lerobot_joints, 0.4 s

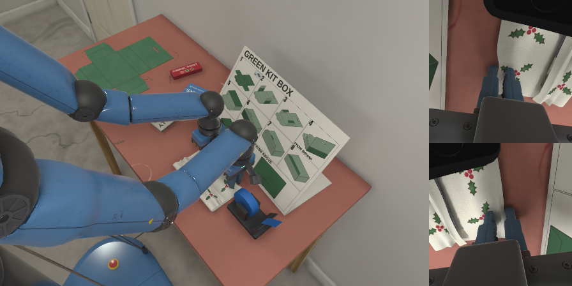R joints -14 21 59 1 -85 -77, 524 -100 13, -7 0 -100, 100 2 -7, 16. L joints -22 25 53 2 -82 -67, 520 29 13, -7 0 -100, -100 -2 7, 11. Torso joints 844. Camera 164 -470 919, 36 46 -81, 79 -61 0
{"right_j1.pos": -14.2, "right_j2.pos": 21.4, "right_j3.pos": 59.3, "right_j4.pos": 0.9, "right_j5.pos": -84.6, "right_j6.pos": -77.1, "right_grip.pos": 16, "left_j1.pos": -22.2, "left_j2.pos": 25.3, "left_j3.pos": 53.2, "left_j4.pos": 1.5, "left_j5.pos": -82.0, "left_j6.pos": -66.7, "left_grip.pos": 12, "t1.pos": 843.8}

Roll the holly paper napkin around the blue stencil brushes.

{"right_j1.pos": -14.2, "right_j2.pos": 21.4, "right_j3.pos": 59.3, "right_j4.pos": 0.9, "right_j5.pos": -84.6, "right_j6.pos": -77.1, "right_grip.pos": 7, "left_j1.pos": -22.2, "left_j2.pos": 25.4, "left_j3.pos": 52.7, "left_j4.pos": 1.5, "left_j5.pos": -81.7, "left_j6.pos": -66.7, "left_grip.pos": 6, "t1.pos": 843.6}
